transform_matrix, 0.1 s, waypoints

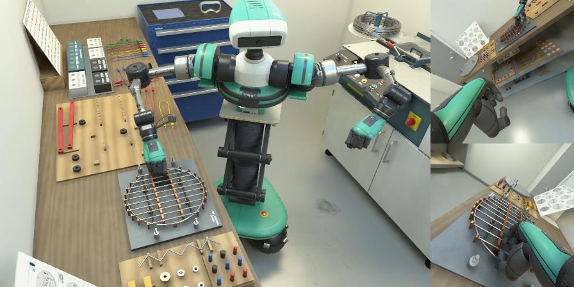R 522 -261 27, 3 16 -99, 86 49 11, 4, tips 17 33 106, 18 61 108, 6 43 74, -10 40 66, -22 39 60. L 370 421 163, 1 0 -100, -68 73 -1, 5, tips 18 -32 106, 18 -61 108, 6 -44 74, -10 -41 66, -22 -39 59. Base. Camera 1446 130 965, -76 -16 -63, -22 98 1
right matrix: -0.504 0.863 0.033 0.522 0.855 0.493 0.164 -0.261 0.125 0.111 -0.986 0.027; gripper: 0.004; thumb: 0.017 0.033 0.106; index: 0.018 0.061 0.108; middle: 0.006 0.043 0.074; ring: -0.010 0.040 0.066; little: -0.022 0.039 0.060
left matrix: -0.734 -0.679 0.007 0.370 -0.679 0.734 -0.004 0.421 -0.002 -0.008 -1.000 0.163; gripper: 0.005; thumb: 0.018 -0.032 0.106; index: 0.018 -0.061 0.108; middle: 0.006 -0.044 0.074; ring: -0.010 -0.041 0.066; little: -0.022 -0.039 0.059
base: 0.000 0.000 0.000

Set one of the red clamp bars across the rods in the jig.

right matrix: -0.510 0.860 0.029 0.522 0.850 0.499 0.169 -0.261 0.131 0.111 -0.985 0.042; thumb: 0.018 0.033 0.106; index: 0.019 0.060 0.108; middle: 0.006 0.044 0.074; little: -0.021 0.039 0.060
left matrix: -0.740 -0.673 0.000 0.370 -0.673 0.740 -0.006 0.420 0.004 -0.005 -1.000 0.163; gripper: 0.006; middle: 0.006 -0.043 0.074; ring: -0.010 -0.040 0.065; little: -0.021 -0.040 0.058
base: 0.000 0.000 0.001
